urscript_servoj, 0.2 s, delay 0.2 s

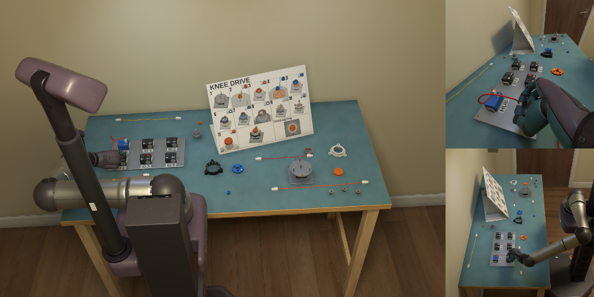R joints -88 89 -59 79 15 51 157, 521 289 47, 67 -4 -74, -1 -100 4, 0, tips 18 36 106, 19 55 108, 7 45 63, -10 43 56, -22 41 51. Torso joints 794. Base. Camera -791 -227 1429, 69 4 -72, -1 -100 -7
servoj([-1.5313, 1.5606, -1.0365, 1.3766, 0.2695, 0.8892, 2.7413])
rq_move(255)
set_thumb([0.018, 0.036, 0.106])
set_index([0.019, 0.055, 0.108])
set_middle([0.007, 0.045, 0.063])
set_ring([-0.010, 0.043, 0.056])
set_little([-0.022, 0.041, 0.051])
set_torso([0.794])
set_base([0.000, 0.000, 0.0000])

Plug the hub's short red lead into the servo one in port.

servoj([-1.5278, 1.5704, -1.0338, 1.3657, 0.2717, 0.8900, 2.7470])
set_thumb([0.018, 0.040, 0.104])
set_index([0.020, 0.050, 0.105])
set_little([-0.021, 0.041, 0.051])
set_base([0.000, 0.000, -0.0002])
